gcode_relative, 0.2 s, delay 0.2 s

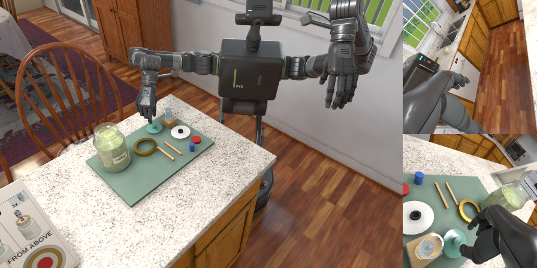R 370 -402 85, 0 0 -100, 100 -4 0, 20, tips 15 22 124, 15 71 126, 6 44 74, -10 40 66, -21 39 60. L 542 188 378, 0 0 -100, -100 0 0, 96, tips 15 12 123, 21 -106 124, 4 -106 125, -13 -107 122, -28 -104 102. Base. Camera 1244 -86 832, -73 -9 -68, -12 99 0

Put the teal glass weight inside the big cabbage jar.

T1 G91 G1 X0.1 Y-0.1 Z-0.8 A0.0 B0.0 C0.0 S20.7
T2 G91 G1 X0.3 Y-0.1 Z-0.1
